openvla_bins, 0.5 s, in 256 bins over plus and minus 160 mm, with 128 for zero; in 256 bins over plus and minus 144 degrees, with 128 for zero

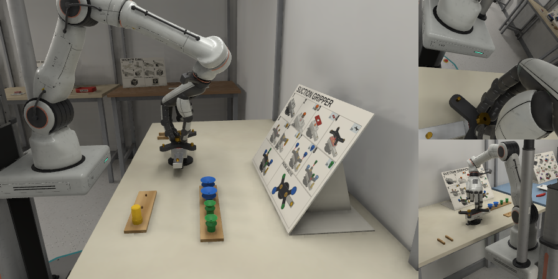R -102 -13 982, 2 95 31, -80 -17 57, 16, tips 20 46 177, 34 84 178, 8 83 177, -15 61 80, -31 60 72. Base. Camera 1253, -2 -95 -31

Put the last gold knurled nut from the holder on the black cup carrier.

128 128 128 127 104 120 47 128 119 129 129 136 129 128 136 129 128 127 129 128 128 129 128 128 128
